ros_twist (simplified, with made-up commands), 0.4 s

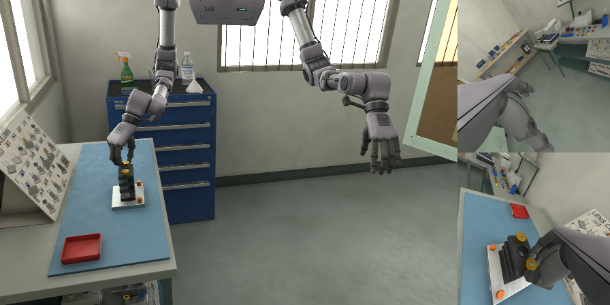R 374 -347 137, -1 2 -100, 84 -54 -1, 19, tips 15 29 124, 22 64 125, 5 61 124, -12 43 56, -28 40 51. L 592 424 269, 0 0 -100, -100 0 0, 96, tips 15 12 123, 26 -105 124, 5 -106 125, -16 -106 122, -40 -102 103. Base. Camera 1528 0 703, -91 2 -41, 0 100 3

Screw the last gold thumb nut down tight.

right_twist: {linear: {x: -0.001, y: -0.002, z: 0.002}, angular: {x: -0.01, y: 0.00, z: -1.96}}
right_gripper: {position: 0.004}
right_thumb: {thumb_x: 0.002, thumb_y: 0.003, thumb_z: 0.001}
right_index: {index_x: 0.000, index_y: -0.003, index_z: 0.000}
right_middle: {middle_x: 0.000, middle_y: -0.003, middle_z: 0.000}
right_ring: {ring_x: 0.000, ring_y: 0.000, ring_z: 0.000}
right_little: {little_x: 0.000, little_y: 0.000, little_z: 0.000}
left_twist: {linear: {x: 0.000, y: 0.000, z: 0.000}, angular: {x: 0.00, y: 0.00, z: 0.00}}
left_gripper: {position: 0.096}
left_thumb: {thumb_x: 0.000, thumb_y: 0.000, thumb_z: 0.000}
left_index: {index_x: 0.000, index_y: 0.000, index_z: 0.000}
left_middle: {middle_x: 0.000, middle_y: 0.000, middle_z: 0.000}
left_ring: {ring_x: 0.000, ring_y: 0.000, ring_z: 0.000}
left_little: {little_x: 0.000, little_y: 0.000, little_z: 0.000}
cmd_vel: {linear: {x: 0.000, y: 0.000}, angular: {z: 0.000}}
